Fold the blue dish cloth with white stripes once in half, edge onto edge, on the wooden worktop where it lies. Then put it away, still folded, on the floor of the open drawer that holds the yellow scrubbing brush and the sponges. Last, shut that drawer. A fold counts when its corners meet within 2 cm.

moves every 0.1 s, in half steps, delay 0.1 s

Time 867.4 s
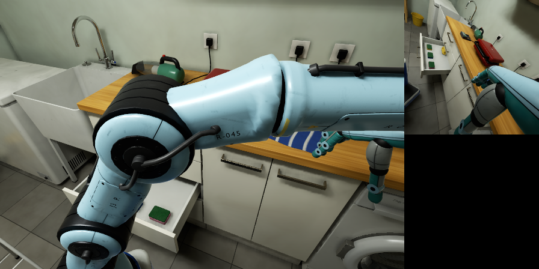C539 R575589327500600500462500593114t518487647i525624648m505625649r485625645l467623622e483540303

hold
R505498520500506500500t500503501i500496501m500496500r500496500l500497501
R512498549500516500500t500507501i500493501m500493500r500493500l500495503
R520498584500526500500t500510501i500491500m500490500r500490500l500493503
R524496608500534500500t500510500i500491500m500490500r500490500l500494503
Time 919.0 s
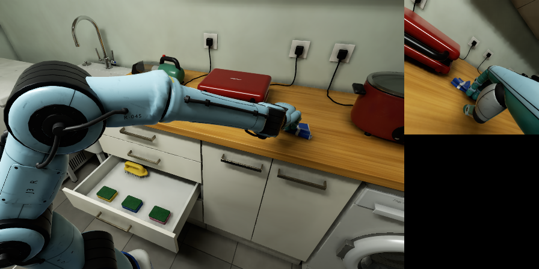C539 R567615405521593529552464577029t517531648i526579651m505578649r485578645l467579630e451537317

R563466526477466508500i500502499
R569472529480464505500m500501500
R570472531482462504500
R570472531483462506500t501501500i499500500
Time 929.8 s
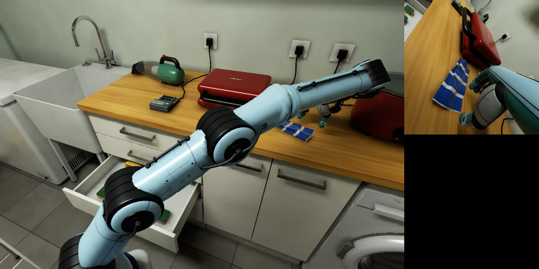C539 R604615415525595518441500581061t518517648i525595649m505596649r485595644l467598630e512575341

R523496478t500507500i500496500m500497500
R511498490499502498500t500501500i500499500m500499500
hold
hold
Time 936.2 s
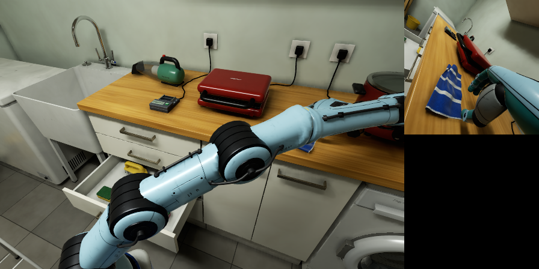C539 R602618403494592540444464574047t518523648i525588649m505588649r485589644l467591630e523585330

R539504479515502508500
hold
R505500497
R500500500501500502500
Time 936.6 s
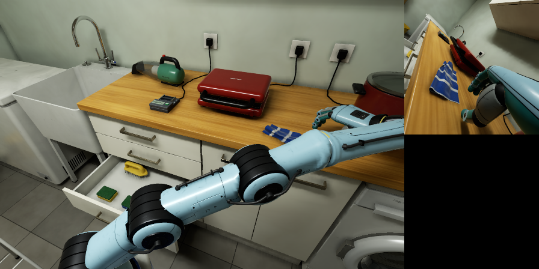C539 R608619400490587548447455572047t518523648i525588649m505588649r485589644l467591630e529592329

R500502500
hold
hold
R480498509494498487500t500501500r500499500l500498500
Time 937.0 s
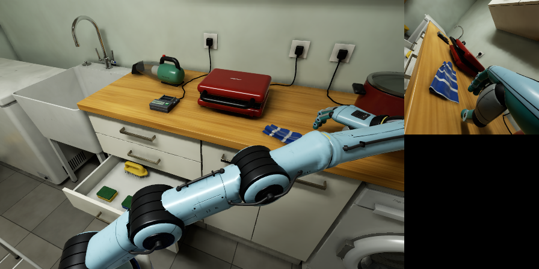C539 R608619400490587548447455572047t518523648i525588649m505588649r485589644l467591630e529593328

R458496520488496475500t500506499i500498500m500499500
R439492526485492463500t500501500i500499500l500499500
R435494526483492459500t500503500i500499500
R435496526481492460500t500499500
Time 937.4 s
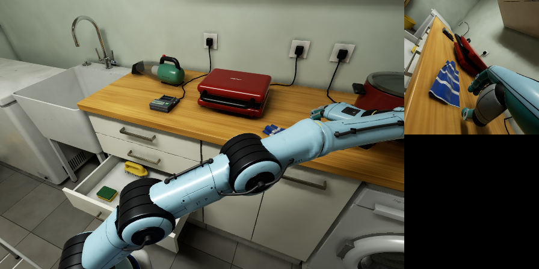C539 R602619403501591542439467572043t518526648i525587649m505587649r485588644l467590630e517578331

R435498526481492460500t500499500
R442504523484492466500
R451514519486494471500
R468526513491496480500
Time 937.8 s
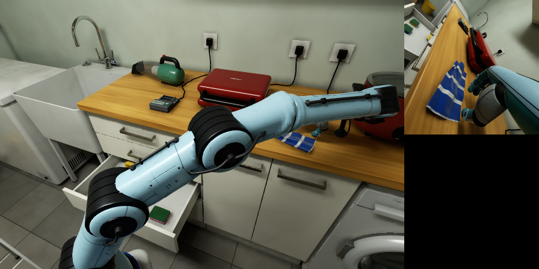C539 R593619407520592534431489572044t518525648i525586649m505587649r485588644l467590630e502565332

R484530508
R495524503
R500512500
hold
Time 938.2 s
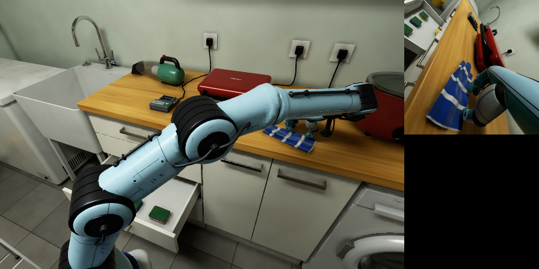C539 R590624408526592531430496571044t518525648i525586649m505587649r485588644l467590630e499563333

hold
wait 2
R500502500
R500506500
R500508500
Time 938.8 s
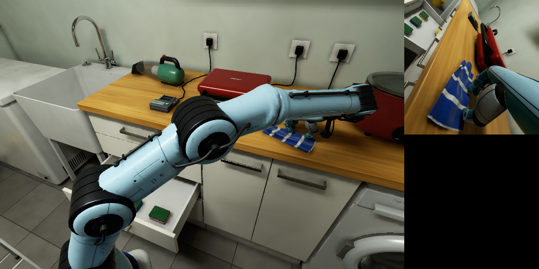C539 R590624408525592531430495571044t518525648i525586649m505587649r485588644l467590630e499563333

R499510498
R499510498
R499512498
R500500500
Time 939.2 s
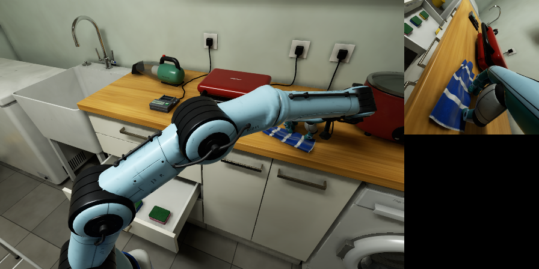C539 R590625408526591531430495571044t518525648i525586649m505587649r485588644l467590630e499563333

hold
hold
hold
Rt501499501
Ri500500501
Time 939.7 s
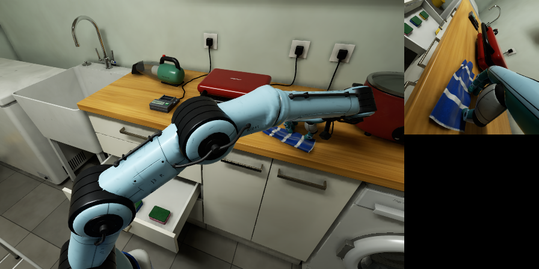C539 R590625408526592531430495571044t518525648i525587649m505587649r485588644l467590630e499563333

R504500503
R508502512
R514504520i500500499
R517504527
R521504530
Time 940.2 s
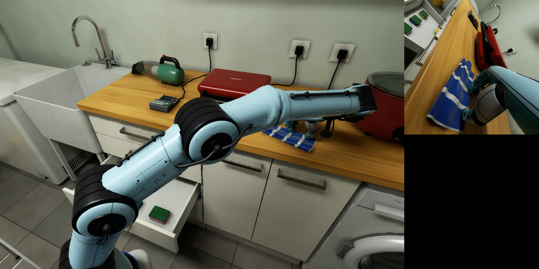C539 R592625411526592531430496571044t518525649i525586649m505587649r485588644l467590630e501565334

R522504532
R522504532t500500499
R520504533
R520504533503500501500
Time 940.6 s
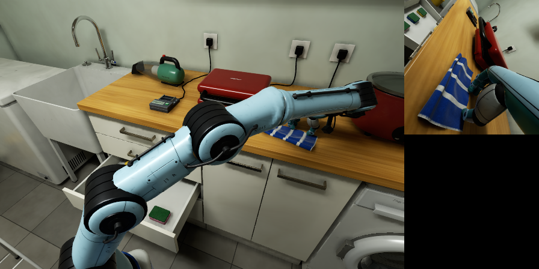C539 R596625416526592530430496571044t518525648i525586649m505587649r485588644l467590630e505569338

R520502533
R516502525t500502500r500497500l500497500
R510502517t500506500i500498500m500499500r500495500l500495500
Rt501510499i500496500m500498500
